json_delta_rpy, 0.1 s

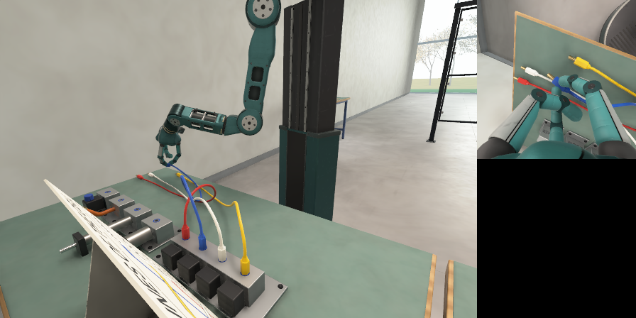R 387 -288 75, 13 -23 -96, -18 95 -25, 20, tips 0 29 104, 11 7 152, -11 6 152. Base. Camera 540 733 387, -41 -86 -30, -89 44 -4

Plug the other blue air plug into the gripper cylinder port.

{"arm": {"position": {"x": 6.7, "y": 26.8, "z": 4.9}, "rotation": {"roll": 5.3, "pitch": 0.3, "yaw": -1.1}, "grip": 0.03}}
